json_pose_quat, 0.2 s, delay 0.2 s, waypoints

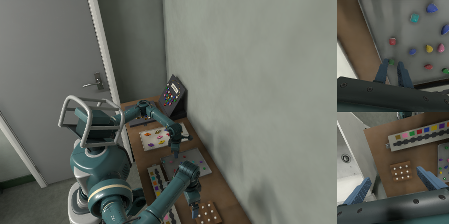R 353 -326 237, 0 0 -100, 0 100 0, 110. L 443 94 38, 0 0 -100, -46 -89 0, 23. Base. Camera 157 -792 1124, 21 75 -63, 95 -31 -5
{"right": {"position": [0.353, -0.326, 0.237], "rotation": [0.000, 0.000, 1.000, 0.000], "gripper": 0.110}, "left": {"position": [0.443, 0.094, 0.038], "rotation": [0.000, 0.972, -0.236, 0.002], "gripper": 0.023}, "base": [0.000, 0.000, 0.000]}

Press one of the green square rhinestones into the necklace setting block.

{"left": {"position": [0.443, 0.096, 0.027]}}
